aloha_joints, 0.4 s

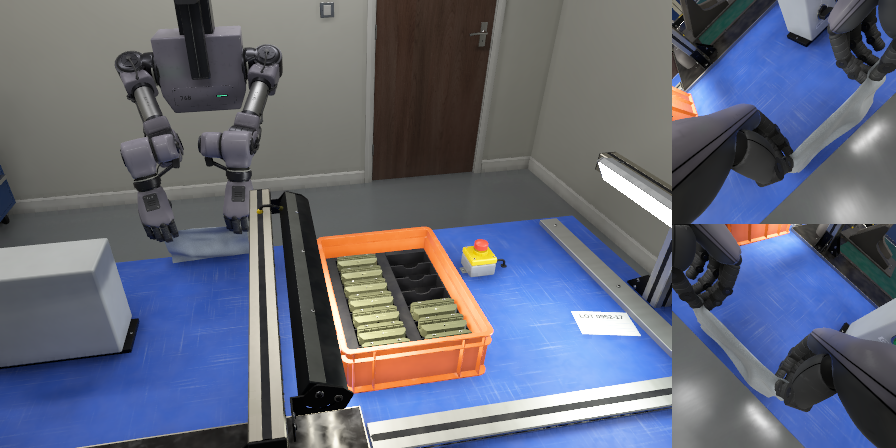R joints 55 -18 61 -5 -101 1, 640 -76 954, -38 2 -93, 90 23 -36, 0, tips 16 43 121, 21 56 124, 5 58 124, -12 56 122, -30 56 109. L joints 53 -18 62 -9 -101 1, 637 94 953, -37 1 -93, -91 17 37, 0, tips 16 -42 122, 21 -56 124, 5 -55 124, -11 -52 122, -29 -53 109. Torso joints 411. Base. Camera 1789 198 1645, -84 12 -53, 15 99 -2
[0.932, -0.318, 1.090, -0.160, -1.766, 0.021, 0.00, 0.016, -0.042, 0.122, 0.021, -0.056, 0.124, 0.005, -0.055, 0.124, -0.011, -0.052, 0.122, -0.029, -0.053, 0.109, 0.951, -0.321, 1.057, -0.094, -1.756, 0.012, 0.00, 0.016, 0.043, 0.121, 0.021, 0.056, 0.124, 0.005, 0.058, 0.124, -0.012, 0.056, 0.122, -0.030, 0.056, 0.109, 0.411, 0.000, 0.000, 0.000]

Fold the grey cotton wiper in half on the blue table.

[0.959, -0.281, 0.895, -0.131, -1.426, 0.028, 0.01, 0.017, -0.048, 0.120, 0.021, -0.051, 0.123, 0.005, -0.054, 0.124, -0.011, -0.052, 0.122, -0.030, -0.053, 0.109, 0.986, -0.292, 0.846, -0.093, -1.411, 0.021, 0.00, 0.017, 0.046, 0.120, 0.021, 0.054, 0.123, 0.005, 0.058, 0.124, -0.012, 0.056, 0.122, -0.031, 0.057, 0.109, 0.411, 0.000, 0.000, 0.000]
